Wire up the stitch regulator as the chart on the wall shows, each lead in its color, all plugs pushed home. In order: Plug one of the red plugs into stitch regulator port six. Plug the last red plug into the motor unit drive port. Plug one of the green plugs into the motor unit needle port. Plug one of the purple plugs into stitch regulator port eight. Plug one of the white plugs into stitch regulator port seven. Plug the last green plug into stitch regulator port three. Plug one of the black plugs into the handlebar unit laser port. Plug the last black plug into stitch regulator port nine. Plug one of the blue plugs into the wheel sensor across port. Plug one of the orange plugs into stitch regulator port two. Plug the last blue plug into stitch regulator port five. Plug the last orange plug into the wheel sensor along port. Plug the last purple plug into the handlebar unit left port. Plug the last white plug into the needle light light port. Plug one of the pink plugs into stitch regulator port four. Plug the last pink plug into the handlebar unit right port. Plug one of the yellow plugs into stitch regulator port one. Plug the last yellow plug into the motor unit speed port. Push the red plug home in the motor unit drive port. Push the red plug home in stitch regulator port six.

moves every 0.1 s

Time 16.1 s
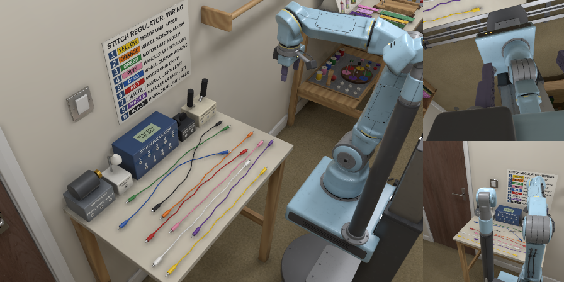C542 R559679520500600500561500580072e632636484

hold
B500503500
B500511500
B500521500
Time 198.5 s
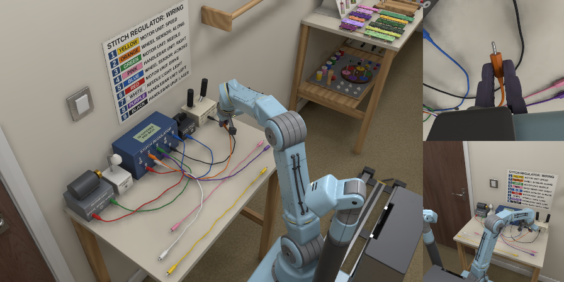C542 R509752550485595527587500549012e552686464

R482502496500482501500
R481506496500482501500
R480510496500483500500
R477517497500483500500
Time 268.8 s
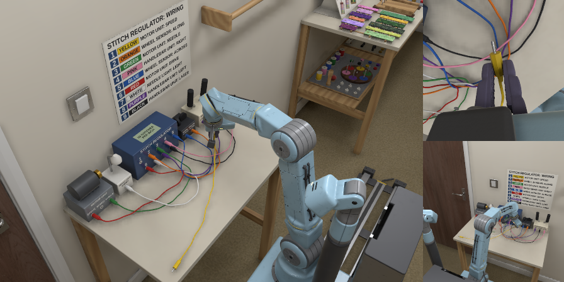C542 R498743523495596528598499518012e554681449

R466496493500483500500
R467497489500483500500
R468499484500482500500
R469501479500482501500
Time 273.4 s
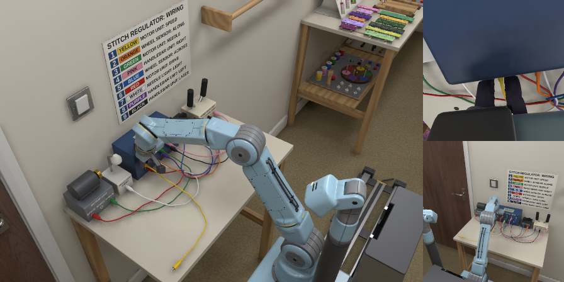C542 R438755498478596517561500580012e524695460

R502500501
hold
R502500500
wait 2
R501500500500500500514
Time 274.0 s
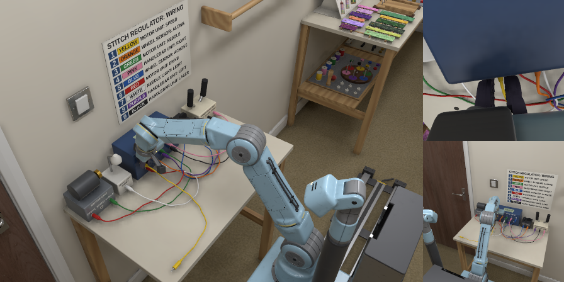C542 R438755498478596517560500580012e524695459

R501500500500500500508
R500500500
hold
hold
hold
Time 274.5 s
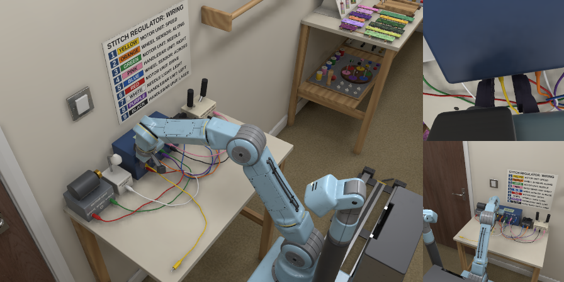C542 R438755498478596517560500580020e524695459

hold
R501496500
R502491499
R504484497500501500500
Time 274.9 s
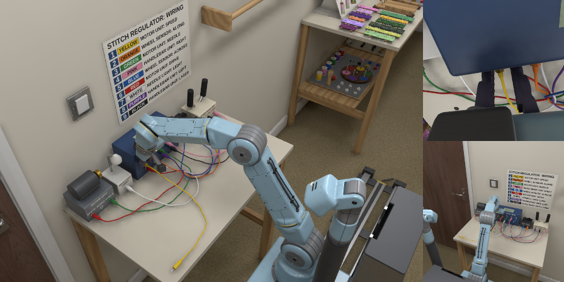C542 R438752498478596517560500580020e525694459

R507481495500500499500
R513481488500497500500
R519483480500493501500
R522488473500488501500
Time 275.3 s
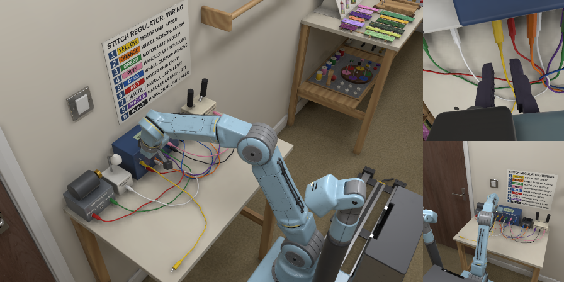C542 R445744491476596516554500584020e531690455

R520493471500484500500
R519496471500483500500
R518498470500483501500
R518501467500483501500
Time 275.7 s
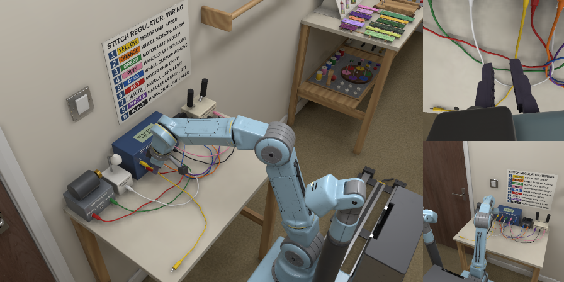C542 R453743478472596509531500595020e542684448

R517502465500483501500
R516503465500483500500
R515504465500483500500
R512504465500483501500
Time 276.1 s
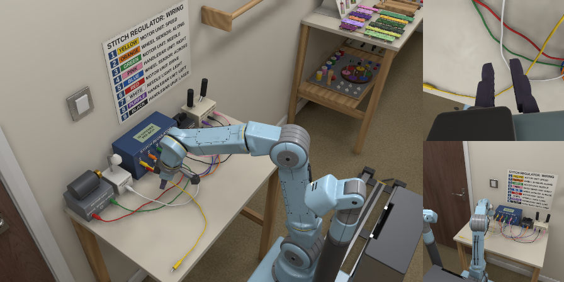C542 R459745462470595502506500600020e551681442

R511504465500483501500
R511504465500483500500
R510505464500482500500
R510505465499483501500
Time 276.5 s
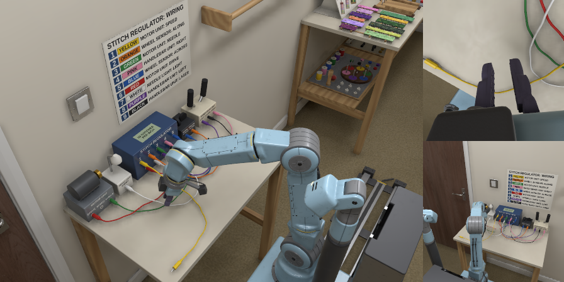C542 R463747446469595494479499598020e557679436

R510506467499483501500
R510506467500483501500
R510506469500483500500
R511508471499483500500
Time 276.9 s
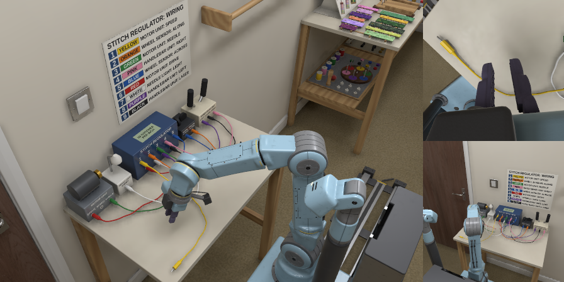C542 R467749434471595487458500591020e560678433

R512510471499483500500
R512512471500483501500
R511514471500483501500
R511515475499485500500
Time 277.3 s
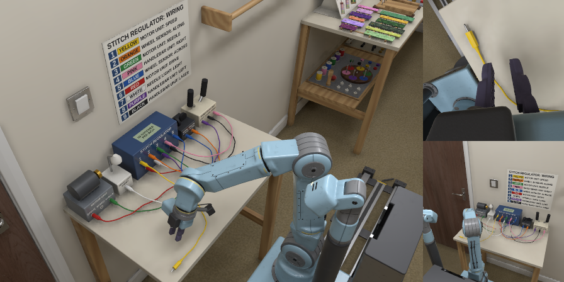C542 R472755419475594478433499575020e562678430

R510515479499486500500
R508513483499488500500
R505511488500491500500
R504508492500494500500
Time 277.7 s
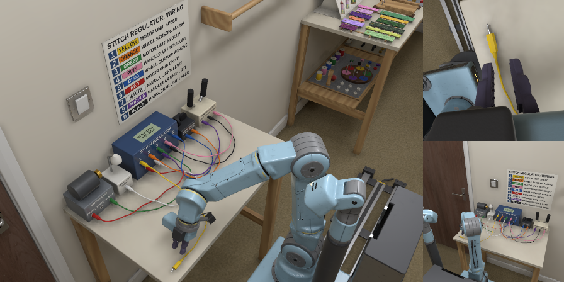C542 R475761413479594474422500563020e560678431

R503505494500496501500
hold
hold
hold
R500501500
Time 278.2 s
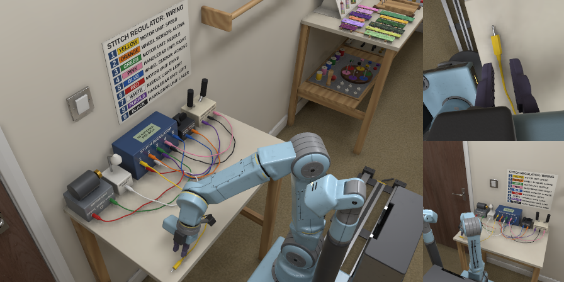C542 R476762411479594473421499561020e560678430

hold
R500503499
R499505498
R498506498
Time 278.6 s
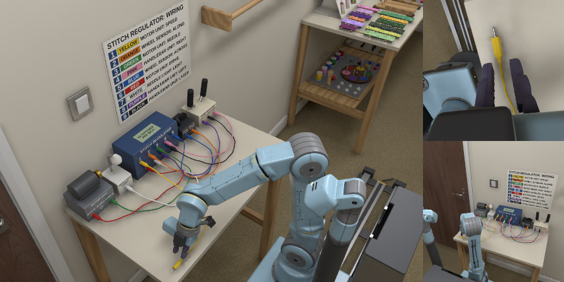C542 R475763411479594473421499561020e559679431

R499505498
R499505498
R499505498
R499505499
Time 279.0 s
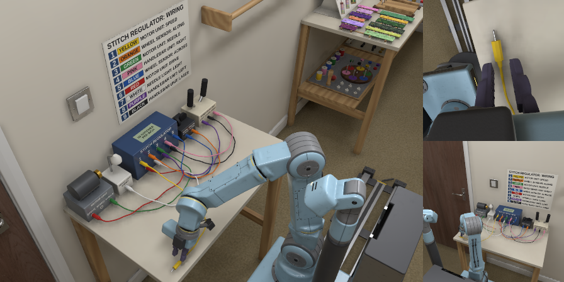C542 R475766410479594473421499561020e558679432

R499505499
R499505498
R499505498
R499505498
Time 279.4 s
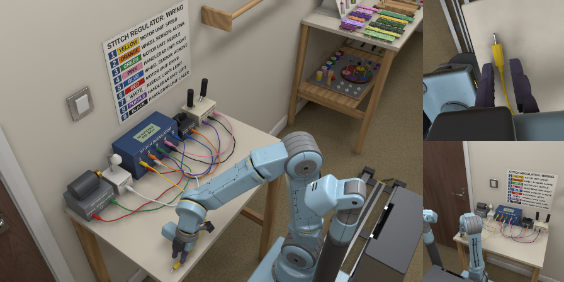C542 R475768409479594473421499561020e556679432

R499505498
R499505498
R499505498
R499505498
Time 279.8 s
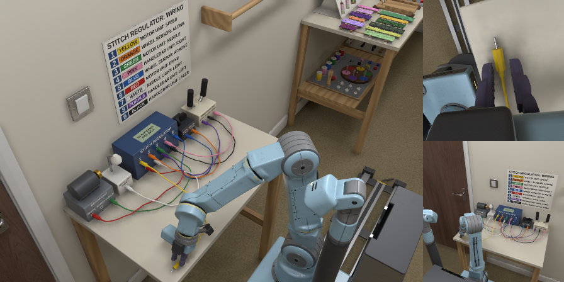C542 R474770408479594473421499561020e554679433

R499505498
R499504498499500499500
R499503499
R500502500500500500500
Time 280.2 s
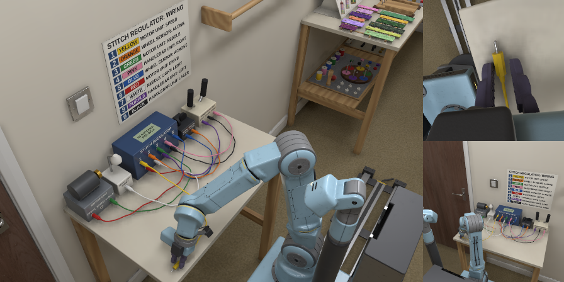C542 R474772408480594473421501561020e552680434

hold
hold
hold
R500500500500500500480
hold
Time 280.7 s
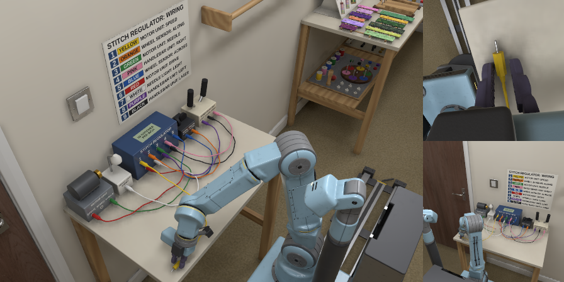C542 R474772408479594473421500561019e552680434

hold
hold
hold
hold
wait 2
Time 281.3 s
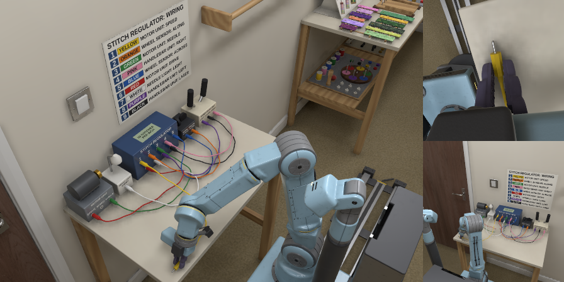C542 R474772408479594473421500561012e552680434

R500497500
R499492500
R498486501500501500500
R497482502
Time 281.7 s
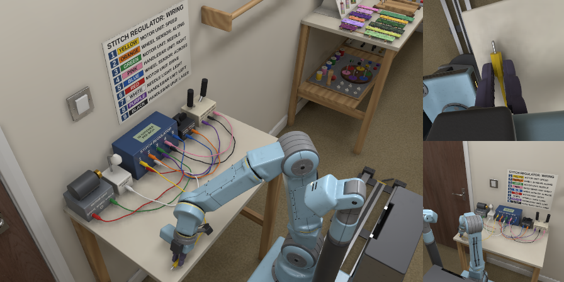C542 R473767408479594473421500562012e554679433

R494477503500503500500
R490473506500505500500
R482472509500510500500
R475475512500514500500
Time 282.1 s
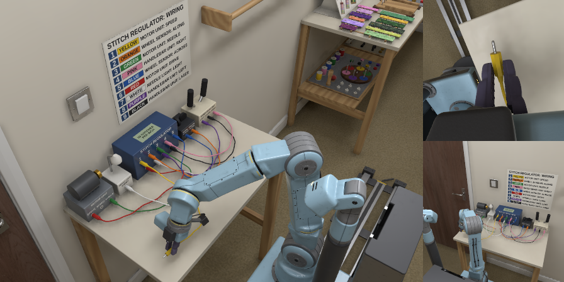C542 R467756411476594476429500570012e556679432

R471480514500516500500
R471484515500517500500
R471488516500518500500
R473492516500518500500
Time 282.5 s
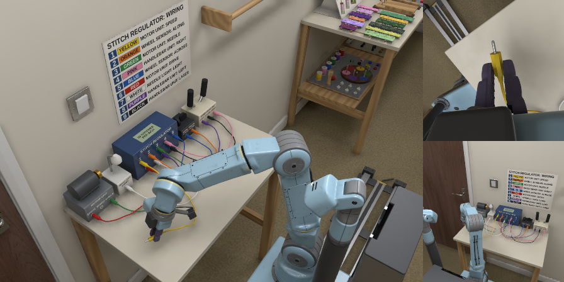C542 R455749419471594482449500586012e549680435

R475496516500518500500
R476498516500518500500
R478500517500518501500
R479500517501518501500
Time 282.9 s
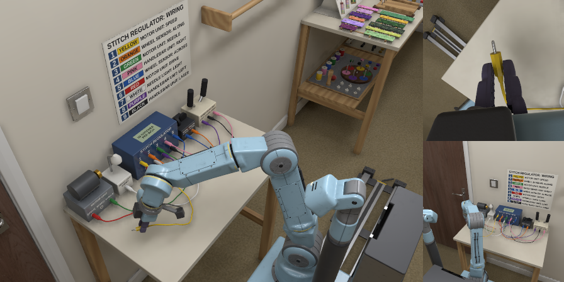C542 R446749425467594490472501596012e542683438

R481500516501517500500
R481500516500517500500
R481500516500518500500
R481500516500518500500
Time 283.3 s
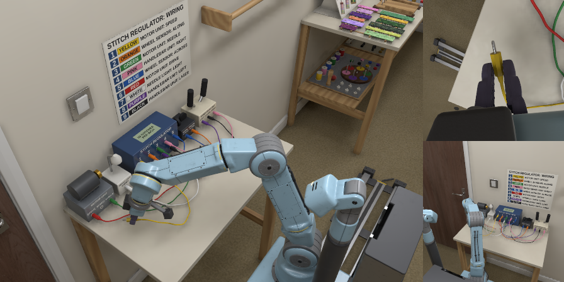C542 R437748433466594500502500600012e535685438

R481500516500517500500
R482500516500517500500
R481501517500518500500
R481502517500518500500
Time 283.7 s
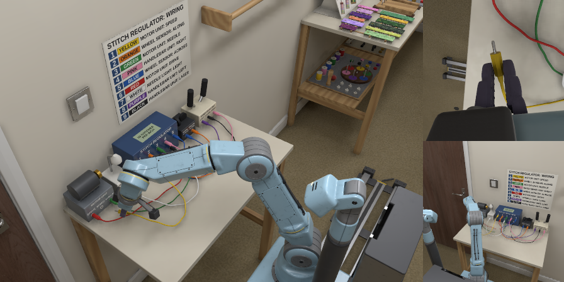C542 R429749441467594509528500596012e527689438

R481506517500518500500
R482512516501518500500e478513502
R482519516501518500500
R481523517500516500500
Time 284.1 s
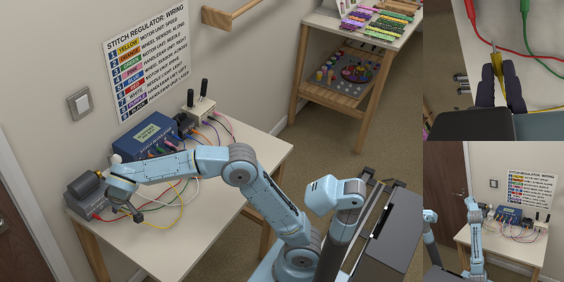C542 R421755448471594518553500585012e517694439

R482525515500511501500
R483525513500507501500
R486521509
R489518507500501500500
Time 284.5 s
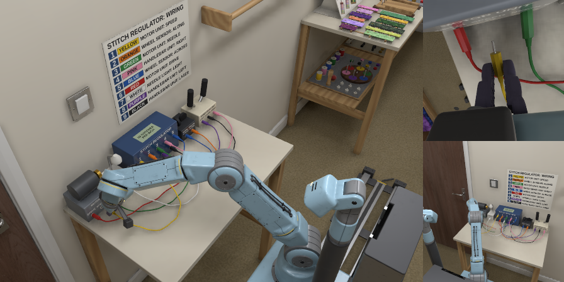C542 R414765453473594521560500580012e509701440

R494513504
R497507502
R498504501
hold
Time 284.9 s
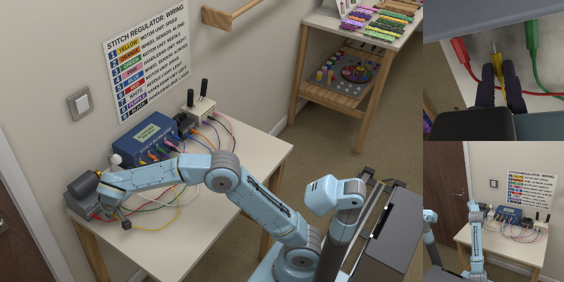C542 R412768454473594521560500580012e506703441

hold
hold
R500499501
R499499502
R497500502
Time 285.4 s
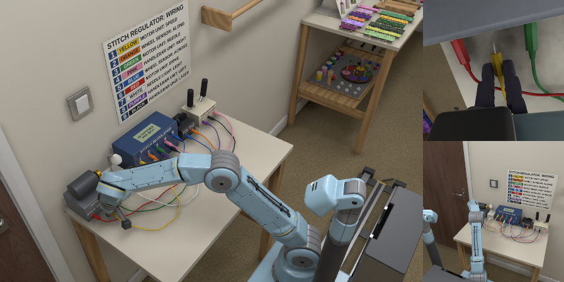C542 R412768455473594521560500580012e506703441

R496500502
R497500502
R497500503
R497501503
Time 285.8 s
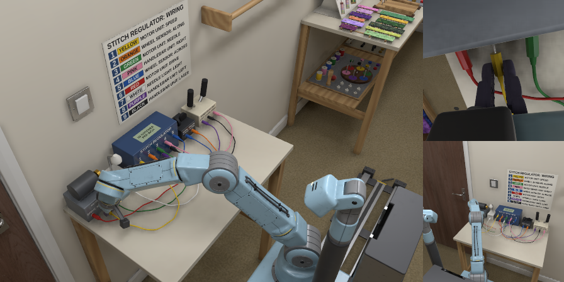C542 R410768456473594521560500580012e505704442

R497500503
R497500502
R497500502
R497500502
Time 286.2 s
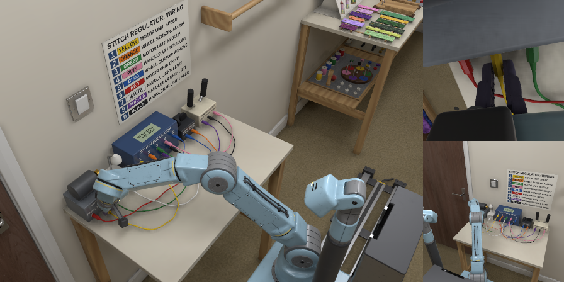C542 R409768457473594520560500580012e504705442

R497500502
R497500503
R496500503
R496500503
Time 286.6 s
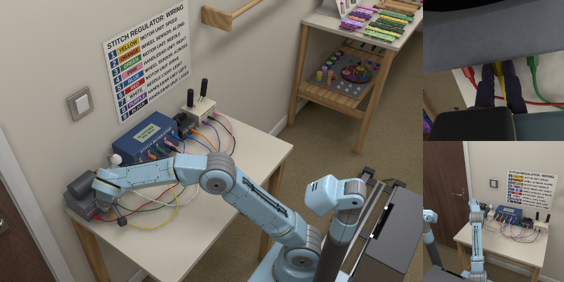C542 R408768457473594520560500580012e503706442

R496500503
R496500504
R495500504
R495500504
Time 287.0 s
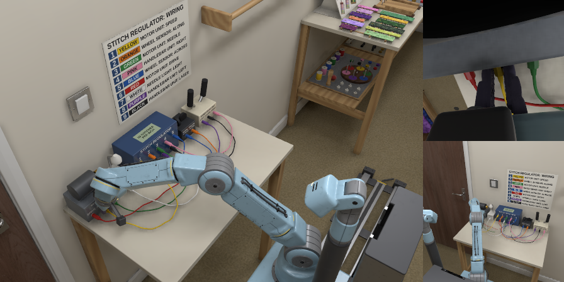C542 R408768458473594520561500579012e502707443

hold
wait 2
R499500501
hold
R500500500
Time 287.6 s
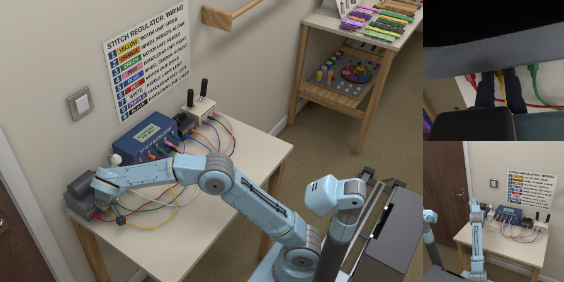C542 R407768458473594520560500580012e502707443

R501499499
hold
hold
hold
R500499499500500500515
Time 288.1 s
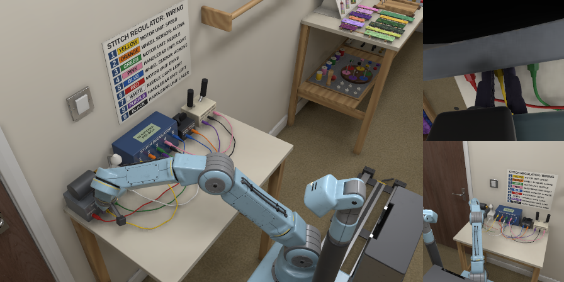C542 R407768458473594521560500580012e502707443

R499499499500500500508
hold
hold
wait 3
R501497499
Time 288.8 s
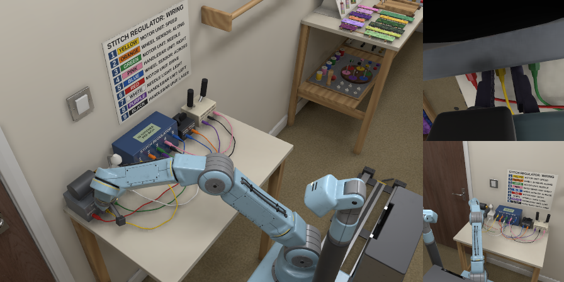C542 R407768458473594521560500580020e502707443

R502493498
R504487497
R507482496
R512478493
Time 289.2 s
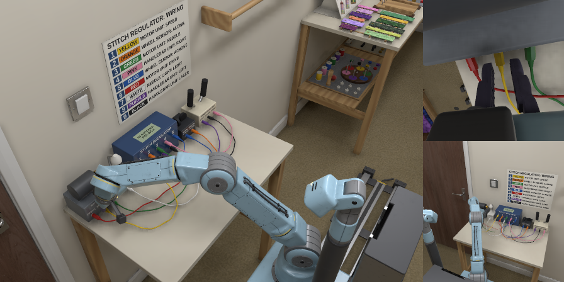C542 R409762457473594520560500580020e504705442

R515476490
R516479491
R514484493
R511491495
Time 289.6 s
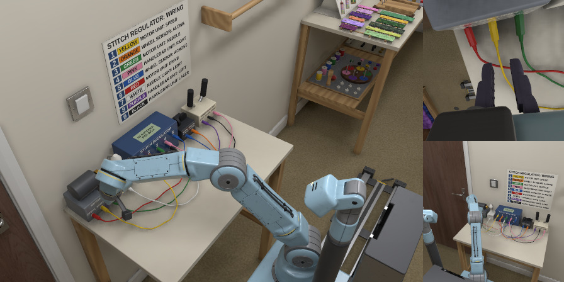C542 R415754453472594521560500580020e511699439

R508494496
hold
hold
hold
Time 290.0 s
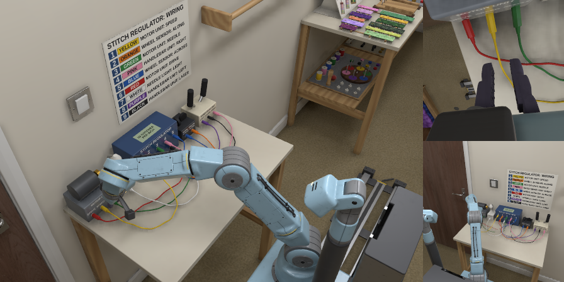C542 R417752452473594521560500580020e513697439

R503498498500500500540
R507496496500500500540
R513493494500500500540
R517491493500500500540
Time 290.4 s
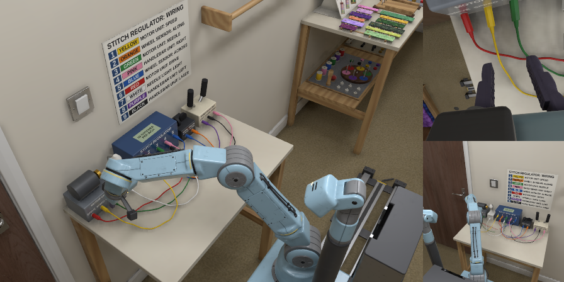C542 R420751450473594521560500580045e516695438

R524488490
R530487488
R536488486
R541490484
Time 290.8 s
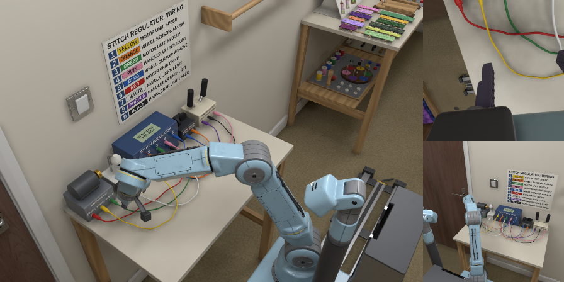C542 R433745445472594521560500580072e528688435

R543492484
R542493486
R539495487
R535496488
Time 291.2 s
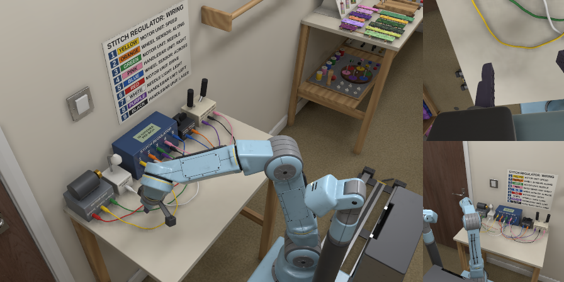C542 R451742438472594521560501580072e546681431

R528498491
R523499493
R517500496
R511500498
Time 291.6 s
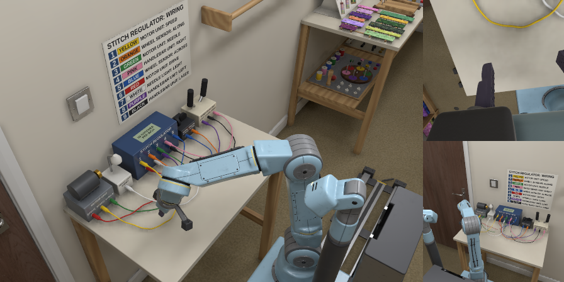C542 R462742435472594521560500580072e556679430

hold
R501500499
hold
hold
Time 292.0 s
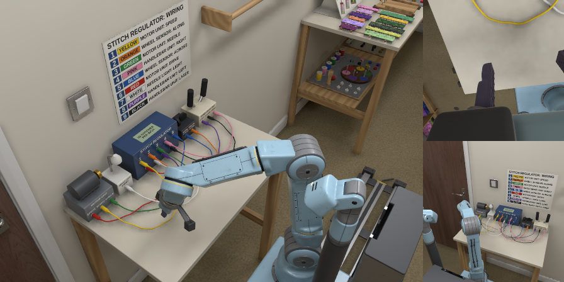C542 R463742434472594521560500580072e557679430

R496500500500500500460
R491500500500500500460
R486500501500500500460
R481501502500500500460
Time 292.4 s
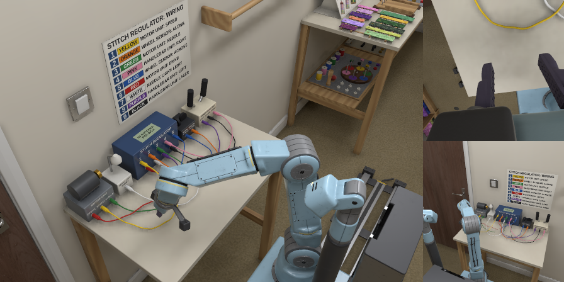C542 R458742435472594521560500580045e554679430

R474502502500500500468
R468503502
R463503503
R460504505
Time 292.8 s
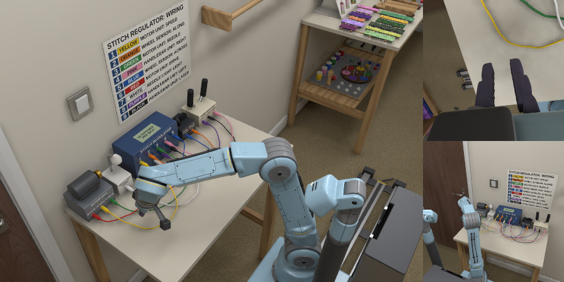C542 R446743436473594521560500580020e540683432

R460505506
R460506507
R461508509
R461510510
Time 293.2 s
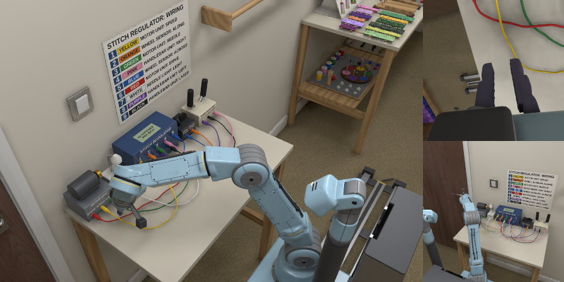C542 R426746440473594521560500580020e523690433

R462514511
R463518511
R467520510
R473519509
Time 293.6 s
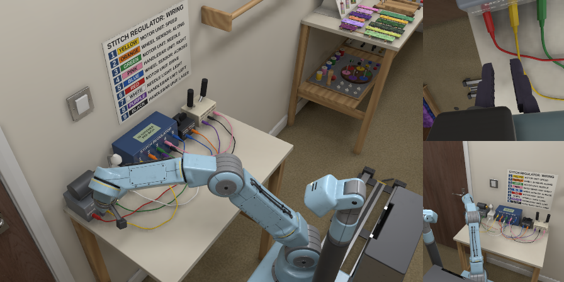C542 R411754445473594520560500580020e508701436

R478516508
R483513507
R489509505
R493506504
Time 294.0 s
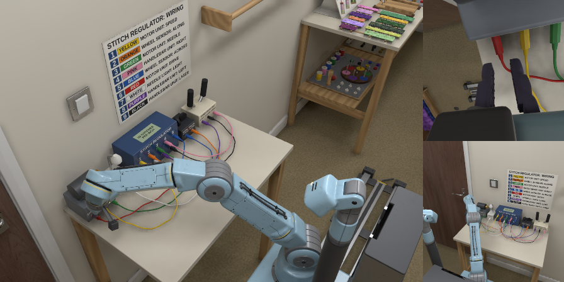C542 R405759448473594520560500580020e501708437

R496502502
hold
hold
hold
R500501500
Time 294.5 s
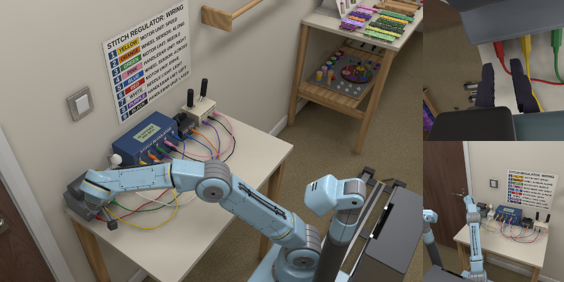C542 R404759448472594521560500580020e500708437

R500502500
R499504500
R499505501
R499505501
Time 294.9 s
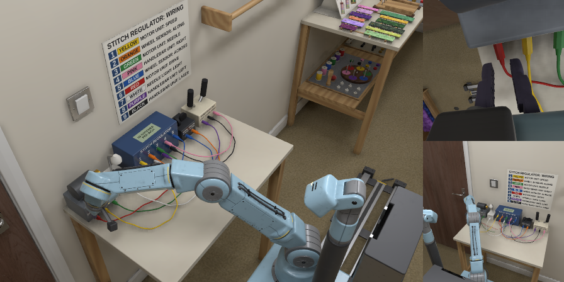C542 R404761448472594521560500580020e499709437

R498505501
R498506501
R499505502
R499504502
